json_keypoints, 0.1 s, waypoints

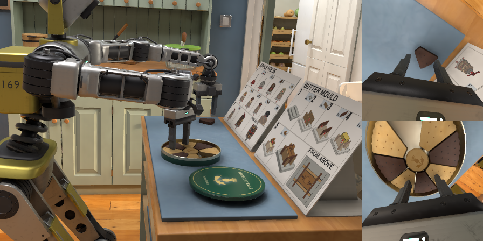R 398 91 44, 0 0 -100, -68 -74 0, 60. L 539 461 60, 0 0 -100, 95 30 0, 60. Base. Camera 274 -1185 471, 10 96 -26, 100 -9 5
{"right": {"points": [398.1, 91.2, 163.9, 425.1, 120.3, 43.9, 370.9, 61.6, 44.0]}, "left": {"points": [539.6, 461.7, 179.7, 577.5, 473.3, 59.6, 501.3, 449.6, 59.7]}, "base": [0.0, 0.0, 0.000]}

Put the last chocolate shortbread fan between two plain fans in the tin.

{"right": {"points": [398.3, 90.9, 173.9, 425.1, 120.3, 53.9, 370.9, 61.6, 54.0]}, "left": {"points": [539.1, 460.9, 180.6, 577.4, 472.7, 60.7, 501.1, 449.6, 60.6]}, "base": [-0.1, 0.0, 0.000]}
